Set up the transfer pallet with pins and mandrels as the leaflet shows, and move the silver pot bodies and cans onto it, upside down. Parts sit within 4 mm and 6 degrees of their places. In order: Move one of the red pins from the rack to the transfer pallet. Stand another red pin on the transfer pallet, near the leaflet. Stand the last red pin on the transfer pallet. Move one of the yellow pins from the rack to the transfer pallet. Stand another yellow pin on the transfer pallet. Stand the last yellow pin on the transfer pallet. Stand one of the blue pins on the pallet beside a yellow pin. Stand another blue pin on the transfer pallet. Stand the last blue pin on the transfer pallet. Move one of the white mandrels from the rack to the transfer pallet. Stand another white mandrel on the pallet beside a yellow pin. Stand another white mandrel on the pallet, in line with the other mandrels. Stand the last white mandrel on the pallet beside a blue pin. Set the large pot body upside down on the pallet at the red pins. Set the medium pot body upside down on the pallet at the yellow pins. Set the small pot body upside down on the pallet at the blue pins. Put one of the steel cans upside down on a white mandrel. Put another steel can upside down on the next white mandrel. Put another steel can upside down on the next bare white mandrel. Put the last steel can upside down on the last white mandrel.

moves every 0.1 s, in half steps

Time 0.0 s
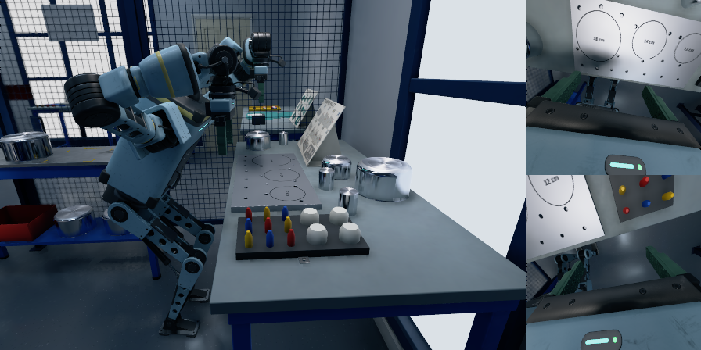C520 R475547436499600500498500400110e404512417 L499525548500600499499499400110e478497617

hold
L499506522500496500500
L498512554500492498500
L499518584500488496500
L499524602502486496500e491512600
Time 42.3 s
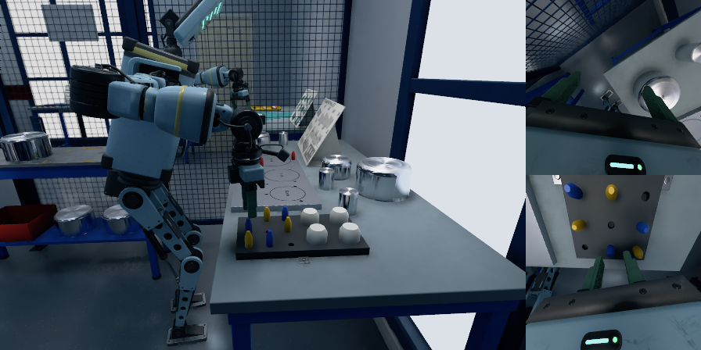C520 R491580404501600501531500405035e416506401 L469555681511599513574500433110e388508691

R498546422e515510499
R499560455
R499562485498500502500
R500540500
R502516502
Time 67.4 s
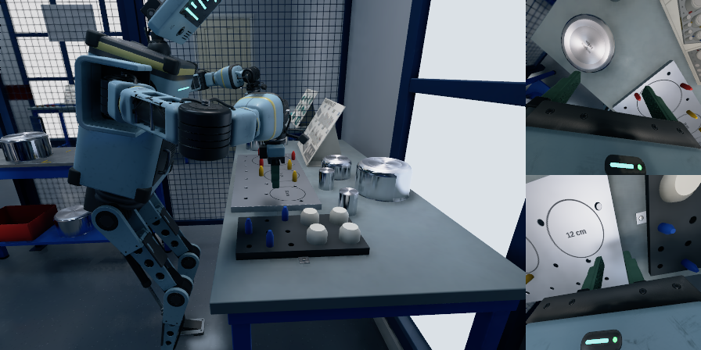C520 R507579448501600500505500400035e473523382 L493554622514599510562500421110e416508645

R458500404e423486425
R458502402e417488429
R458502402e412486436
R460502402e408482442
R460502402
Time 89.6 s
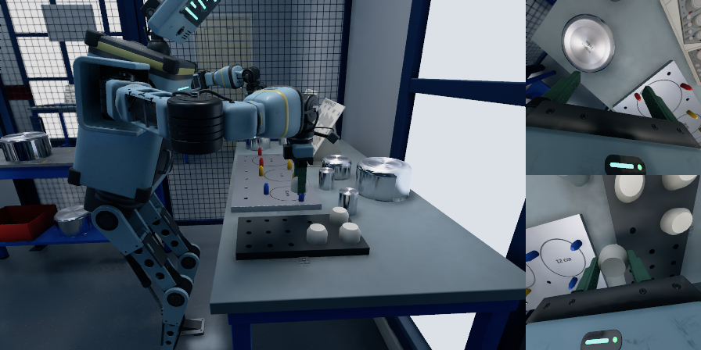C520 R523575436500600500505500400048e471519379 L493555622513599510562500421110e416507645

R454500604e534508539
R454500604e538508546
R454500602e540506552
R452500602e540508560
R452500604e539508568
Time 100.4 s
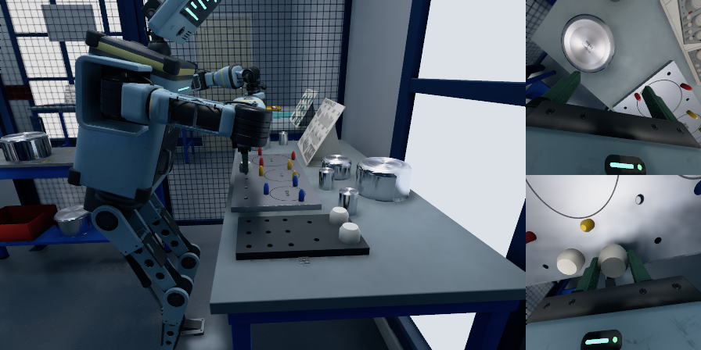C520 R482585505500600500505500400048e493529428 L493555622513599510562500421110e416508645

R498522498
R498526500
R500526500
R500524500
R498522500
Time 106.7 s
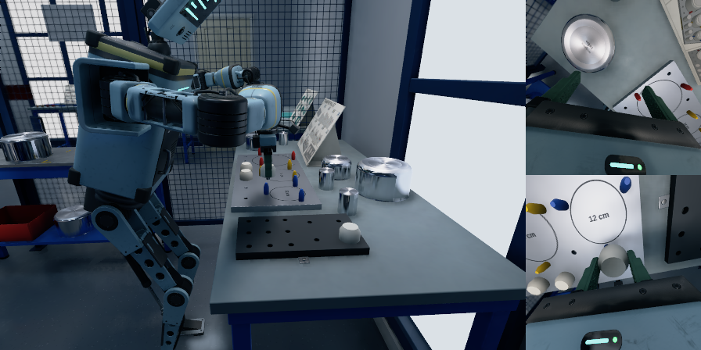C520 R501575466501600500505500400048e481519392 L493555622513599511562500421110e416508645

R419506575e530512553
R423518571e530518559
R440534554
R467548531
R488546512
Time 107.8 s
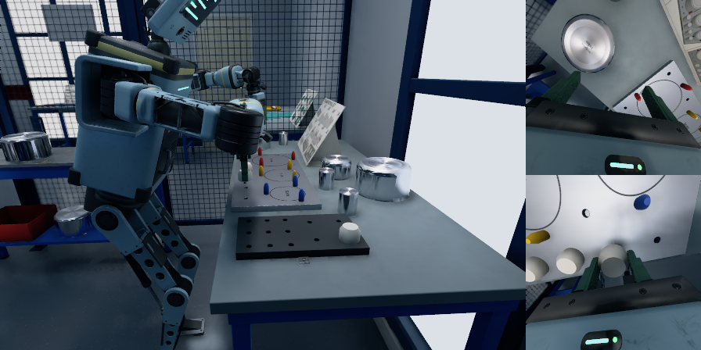C520 R483585482500600500505500400048e487527405 L493555622513599510562500421110e416508645

R502524502
R500528502
R500526500
R500524500
R500522500
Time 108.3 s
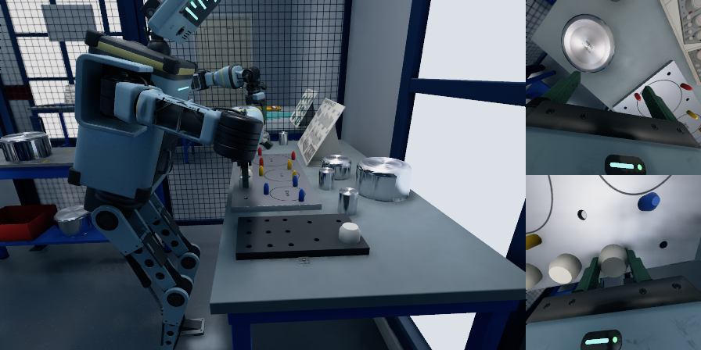C520 R483592482500600500505500400048e486531406 L493555622513599510562500421110e416508645

R500512500
hold
hold
R500504500500500500518
hold
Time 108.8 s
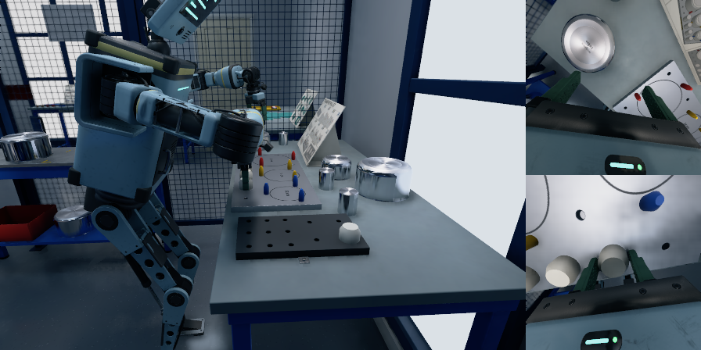C520 R483593482500600500505500400061e486532406 L493555622513599510562500421110e416508645

hold
hold
R500492500
R502462496
R508432488e505456486
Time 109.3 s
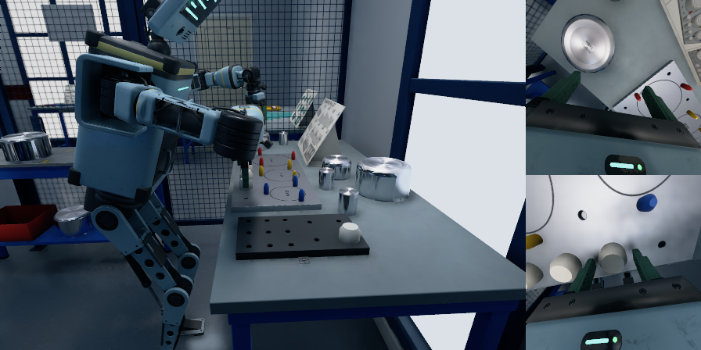C520 R484588482500600500505500400066e486530405 L493555622513599510562500421110e416508645

R529434463
R553454436
R567478419
R572492413
R572498411
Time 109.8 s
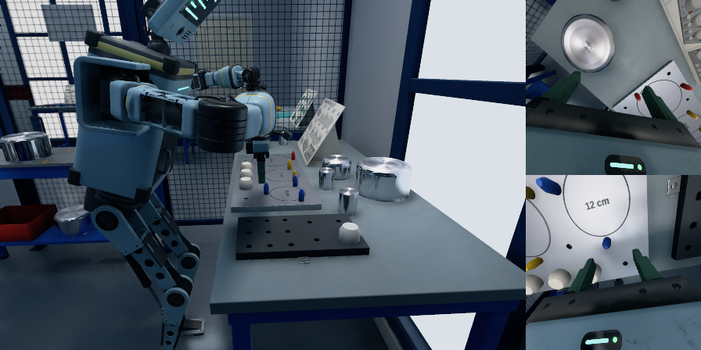C520 R499580463500600500505500400066e480522390 L493555622513599510562500421110e416508645

R572500411
R572500413e468486457
R572500413e473486467
R572498411e477490473
R572498411e481494479
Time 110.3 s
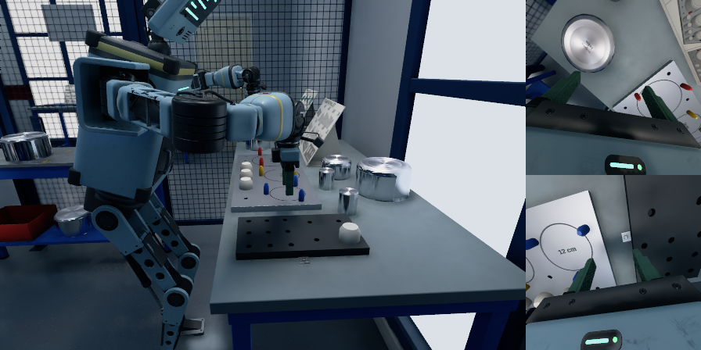C520 R519580439500600500505500400066e472519379 L493555622513599510562500421110e416508645

R572500413e488496488
R572500413e494496494
R572500413e500496500
R572500413
R572500413
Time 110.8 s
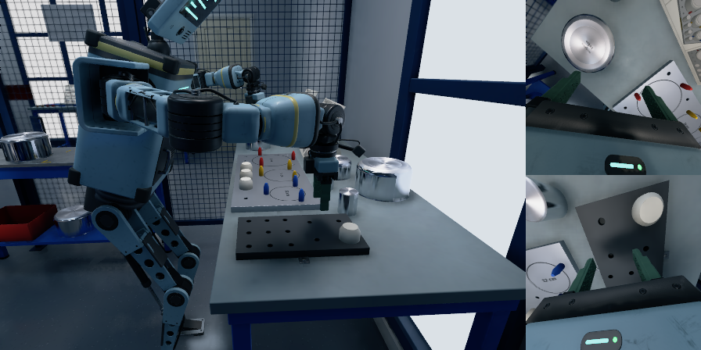C520 R538580415500600501505501400066e470518378 L493555622513599510562500421110e416508645

R569504415
R565522425
R555546436
R531562463
R510564488
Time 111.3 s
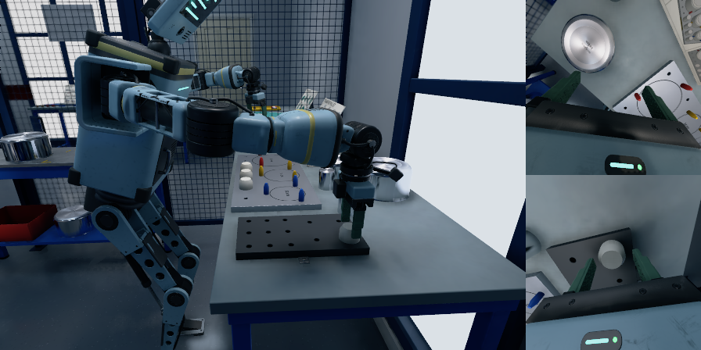C520 R551590399500600501505501400066e476522385 L494555622513599511562500421110e416508645

R502544502
hold
R500504502500500500500
hold
hold
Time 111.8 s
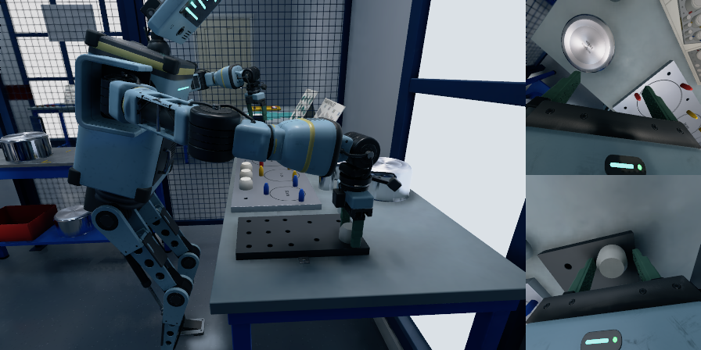C520 R551594400500600500505500400066e477525386 L493555622513599510562500421110e416508645

hold
R500498500500500500460
R500498500500500500460
R500500500500500500460
R500502498500500500490
R500496498500500500490
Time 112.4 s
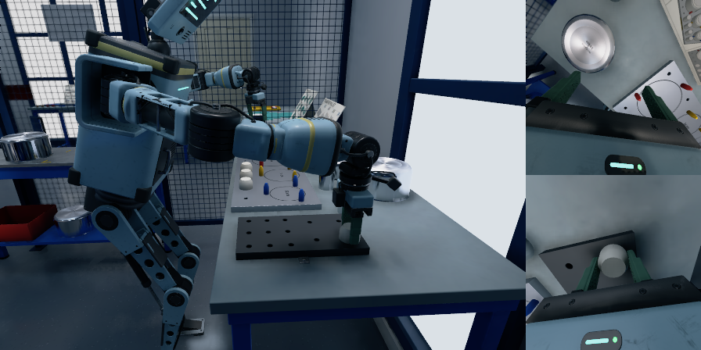C520 R551594400500600500505500400048e477525386 L493555622513599510562500421110e416508645

R500468500500500500490e500478494
R496434504
R481416519
R463420537
R442448552
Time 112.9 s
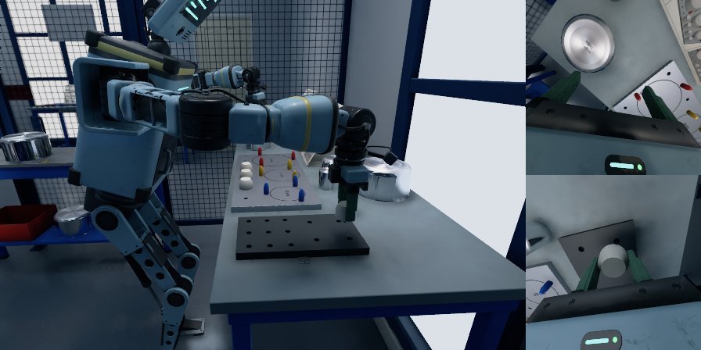C520 R548578404501600500505500400048e473518381 L493555622513599510562500421110e416508645

R425480565
R417496573
R417500575e477494477
R417502575
R417500577
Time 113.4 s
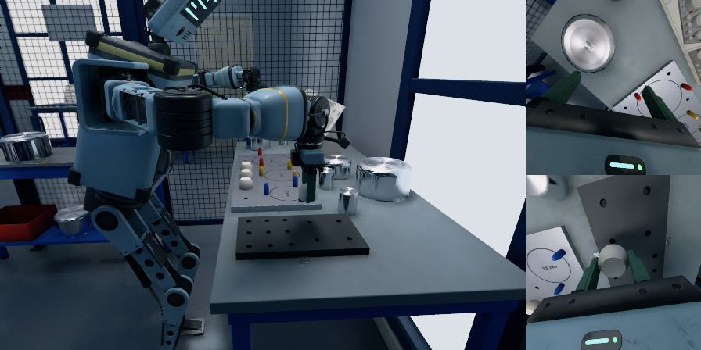C520 R526575422501600500505500400048e466516374 L493555622513599510562500421110e416508645

R417500575
R419502575
R419502575
R417502577
R417502577e521502521
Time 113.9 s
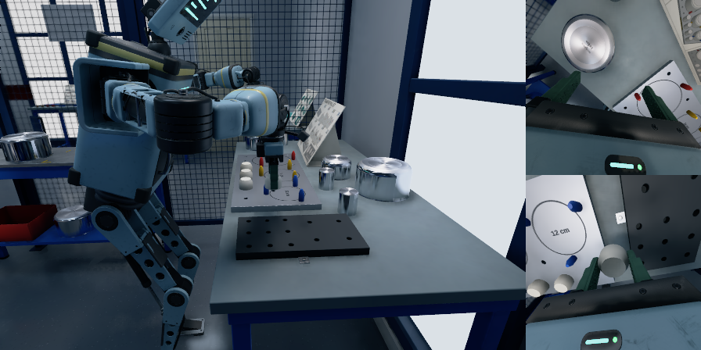C520 R504575442501600500505500400048e467518374 L493555622513599510562500421110e416508645

R417504575e529500529
R421512573500500500500
R427526565
R454540542
R479550519
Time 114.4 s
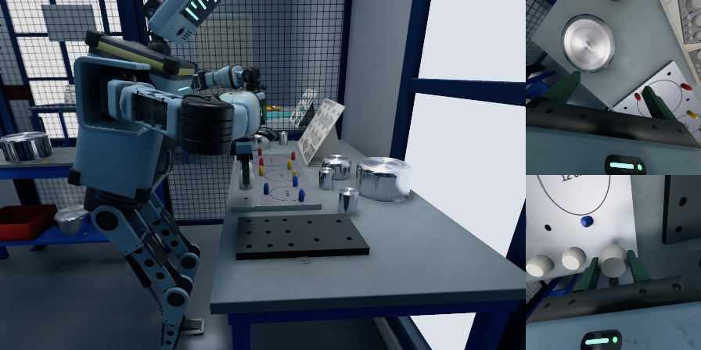C520 R485580459501600500505500400048e474522383 L493555622513599510562500421110e416508645

R494538506
hold
R502502500
hold
R500500498
hold
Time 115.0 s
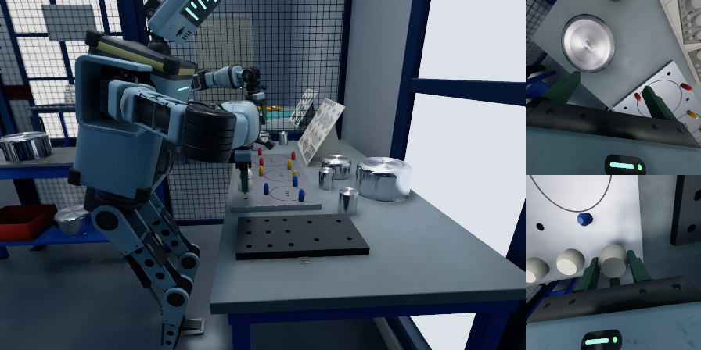C520 R484585460500600500505500400048e474525384 L493555622513599510562500421110e416508645

hold
hold
R500510500
R498522500
R498528502
R500526502
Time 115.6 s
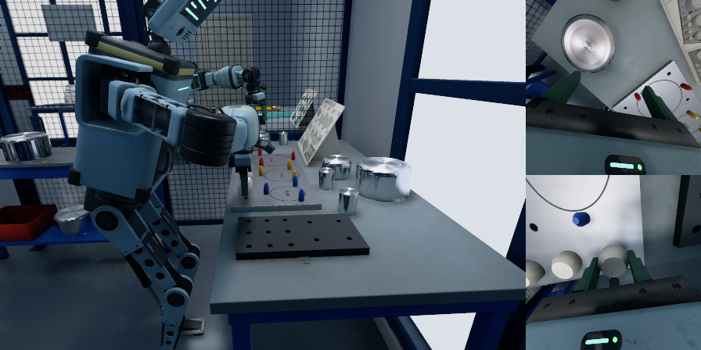C520 R484589460500600500505500400048e474527384 L493555622513599510562500421110e416508645

R500524500
R500522500
R500512500
hold
hold
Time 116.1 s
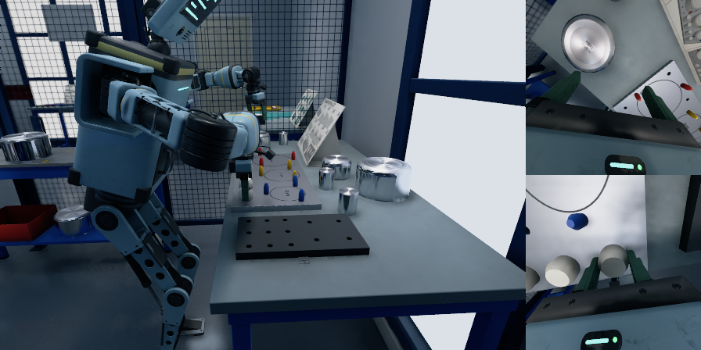C520 R484593460500600500505500400048e474529384 L493555622513599510562500421110e416508645

R498502500500500500540 L515504469496492502500
R500498500500500500540 L533508437492482504500
R506468498502502500540 L543512416490476504500
R512438500502508500536e506464496 L548512408490474504500
R528436501502520502500 L548512404488474506500
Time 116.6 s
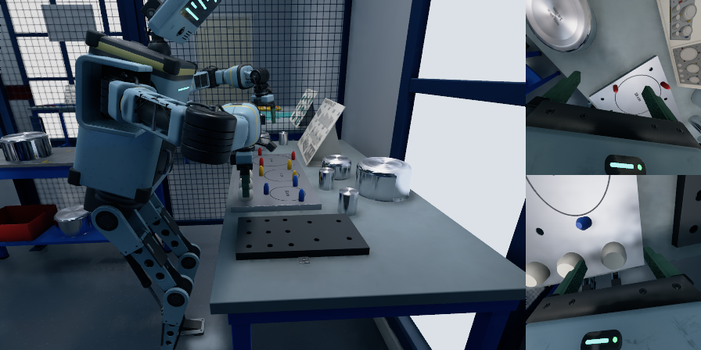C520 R486585460500600501501501400107e474525383 L503557603509599505575497434110e431504642

R546450504502532504500 L548512404488474506500e588482461
R560466504502538504500 L550512404488474504500e582482457
R566478505502538502500 L550512402488474504500e578484453
R568484505504538502500 L550514402486474503500
R568486505504538502500 L550514404486474503500
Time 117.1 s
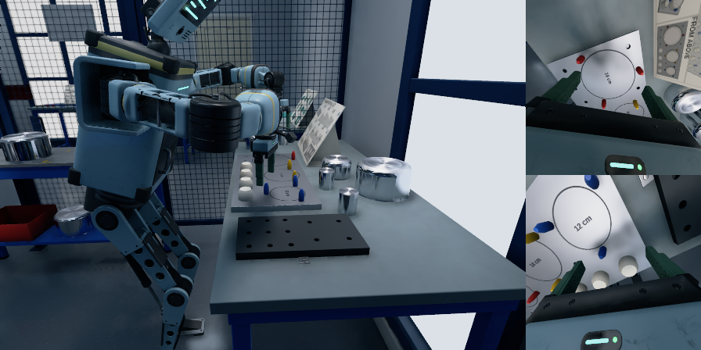C520 R503577461497600503466502406108e477521387 L517561576504600495589494455110e454500629

R570486505504538502500 L550512404488474504500
R570486505504538502500 L550512404488474504500
R570486505502538502500 L552512402488472504500e563506434
R568486505502538504500 L550512402488472504500e557504432
R568488505504538502500 L550510404488474504500e553508428
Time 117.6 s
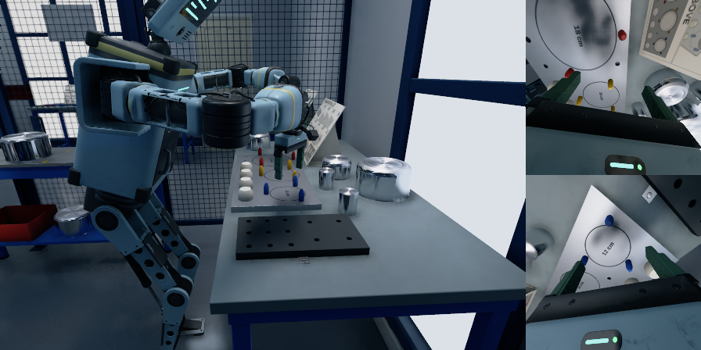C520 R522574463496600507435502424108e482520393 L531564550502599485598495480110e472502612

R570486505504540500500 L552510404486474503500e549512426
R570486505502540502500 L552512402486474503500
R570486505502538504500 L552514404488474504500
R570486507504538502500e520486541 L552510404488474504500
R570488505504538502500 L550512408488474504500
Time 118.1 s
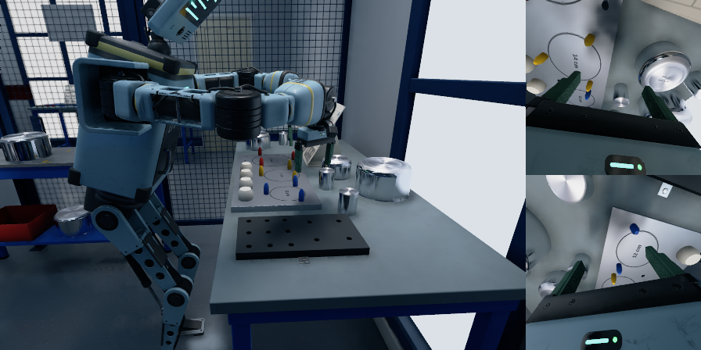C520 R541570464496599511412502453108e487518403 L545567524503596473600499505110e484506590

R570486505502538502500 L543508422490478502500
R568488505502538502500 L532508441492484502500
R566488507502536500500 L519502469496490500500
R558488506502532500500 L506502490
R534492503502518500500
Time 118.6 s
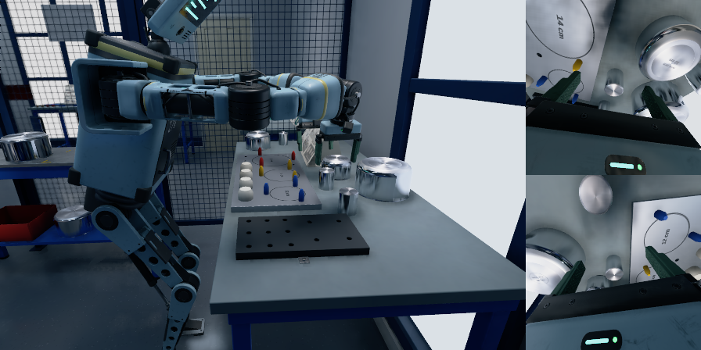C520 R558567465497599514401500483108e492516417 L551568513505595470599500516110e487509576

hold
hold
hold
B503500500
B513498500
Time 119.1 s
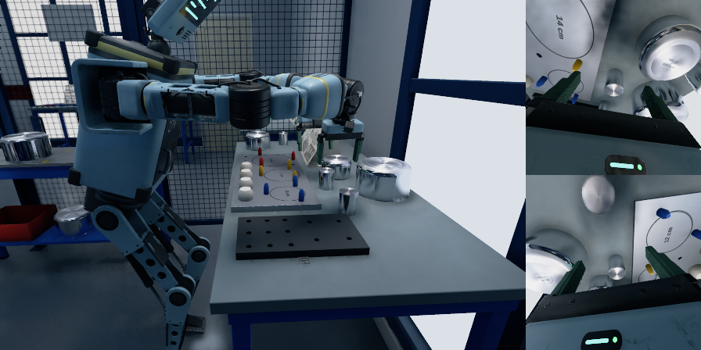C520 R559567465498599514401501484108e493516419 L551568513505595470599500516110e488509576

L502500500 B527495500
B541493499
B551492499
B558490499
R502500502 B560490500
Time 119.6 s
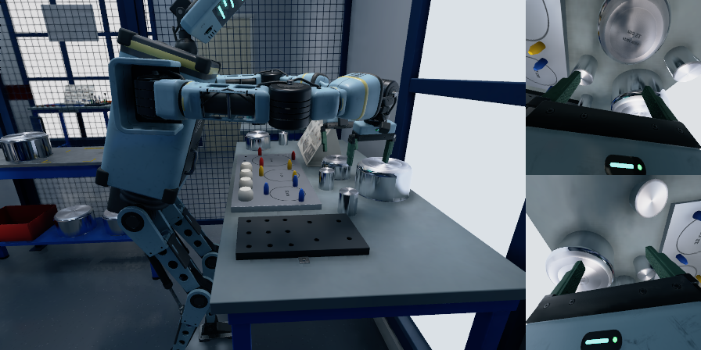C520 R584567462498599514401500484108e515516416 L577568510505595470599500516110e510509573

B558490499
B553491499
B545493499
B533495500
B519497500
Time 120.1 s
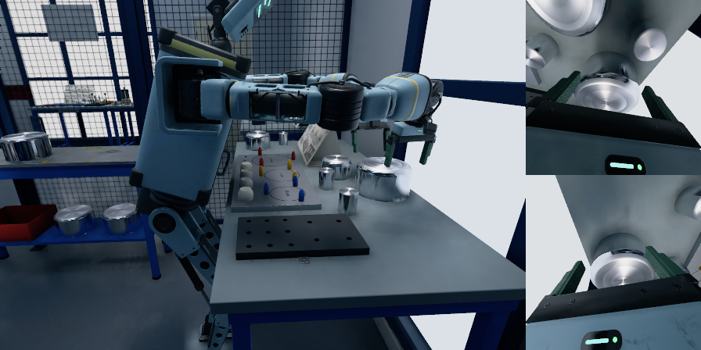C520 R610568459498599514401500484108e542516413 L602569507504595470599501516110e537509570

hold
hold
hold
hold
hold
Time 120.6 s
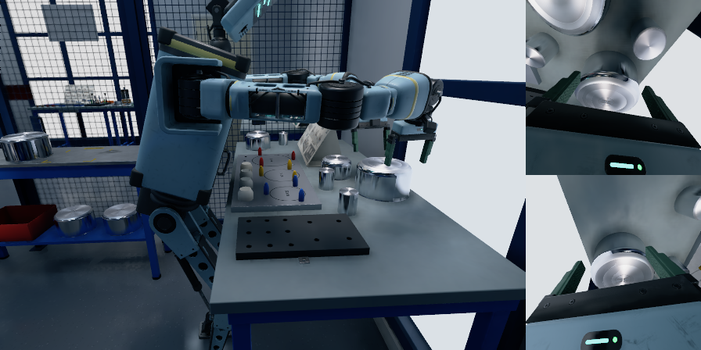C520 R609567459498599514401500484108e543516413 L601568507505595470599500516110e538509570

hold
hold
hold
hold
hold
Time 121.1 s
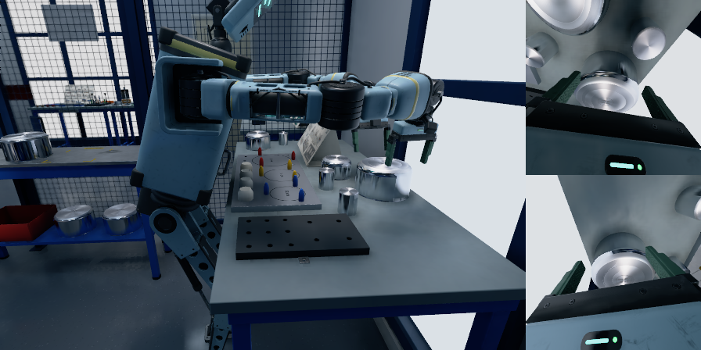C520 R609567459498599514401500484108e544516413 L602568507505595470599500516110e539509570

R492526504500500500488 L500524500500500500486
R484552505 L498546498
R488562506 L496554498
R496552506 L498544496
R498532514 L500526490
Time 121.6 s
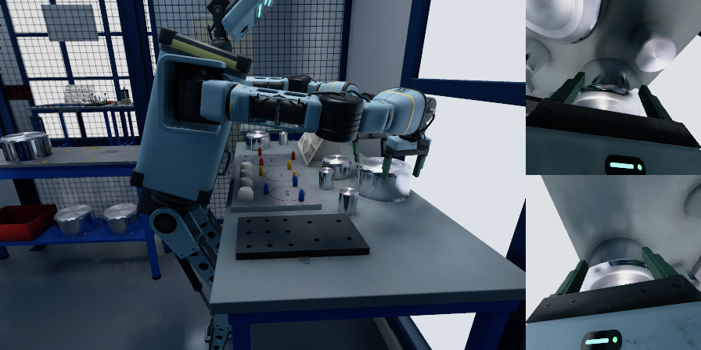C520 R607579460498599514401500484096e543522411 L601579506504595470599500516096e539515569

R497512520 L503510480
R497500522 L503498478
R495500520 L503500480
R493500522 L503500480
R493500524 L503500478
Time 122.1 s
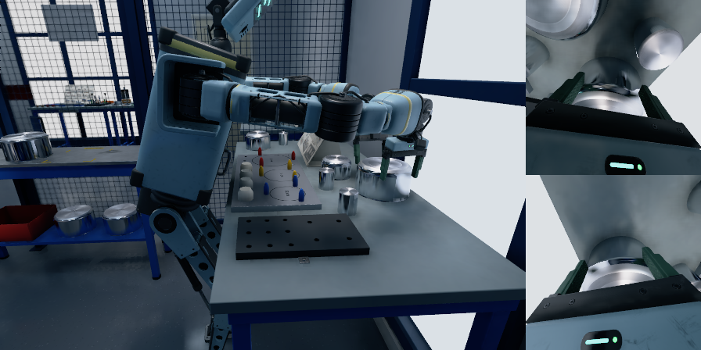C520 R607580462499599512401501485097e543522413 L602579504504596472599501515097e539515566

hold
hold
R493480524 L503478478
R491458524 L499456478
R479434523508494500500e500468486 L483432477494496496500
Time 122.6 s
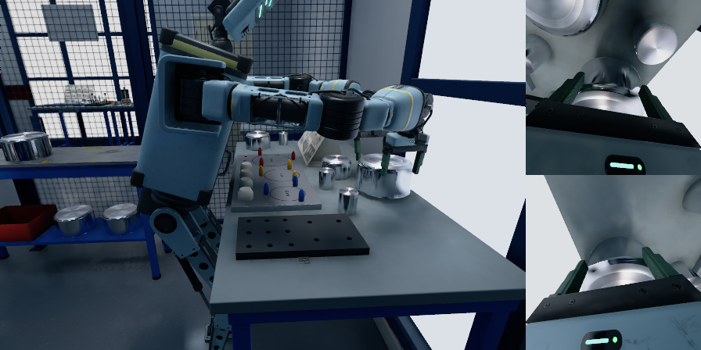C520 R607575462499599511401500485097e543521413 L601575504503596473599501515097e539513566

R459428525508492500500 L461428479492494498500
R439436524506490502500 L439434478492492498500
R425448523506488502500 L425446477492490498500
R417458523508488502500 L417456477492490498500
R415462523508488502500 L415460479492492498500
